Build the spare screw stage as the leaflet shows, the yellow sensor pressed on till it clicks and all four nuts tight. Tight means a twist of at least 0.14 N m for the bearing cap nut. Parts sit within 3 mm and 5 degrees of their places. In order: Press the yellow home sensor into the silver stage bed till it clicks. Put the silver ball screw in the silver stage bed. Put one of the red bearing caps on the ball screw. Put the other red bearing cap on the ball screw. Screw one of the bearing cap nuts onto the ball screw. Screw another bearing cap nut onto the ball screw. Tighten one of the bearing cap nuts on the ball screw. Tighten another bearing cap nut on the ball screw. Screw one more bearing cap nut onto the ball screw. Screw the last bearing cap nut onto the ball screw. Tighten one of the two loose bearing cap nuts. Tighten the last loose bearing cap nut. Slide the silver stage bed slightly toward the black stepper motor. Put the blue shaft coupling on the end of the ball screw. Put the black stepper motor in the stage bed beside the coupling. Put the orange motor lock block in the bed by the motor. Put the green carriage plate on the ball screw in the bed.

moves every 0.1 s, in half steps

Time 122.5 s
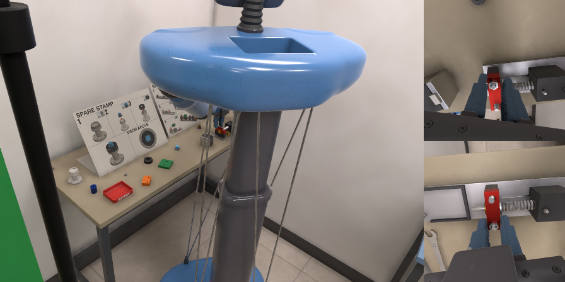C532 R548722672500600501445500416021e563658593 L520722638500600500584500554024e494658563

R499478498 L495468497
R496468482506496502500 L470466480502496501500
R493464465514492504500 L441474458503490503506
R487478445521490506500 L425486445505488505500
R485494432527488507500 L423496445505488505500
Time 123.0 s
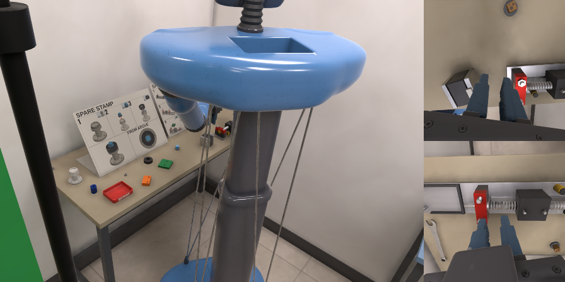C532 R546716664496599513450509414021e564670582 L507715630497600504581500559021e488670554

R483502423529484508500 L421502444505486503500
R483504415533482507500 L412502440507486504500
R480504410538482506500 L403504435507484506500
R479502408538482506500 L400504431507482506500
R482500417534486505500 L399502428509482506500
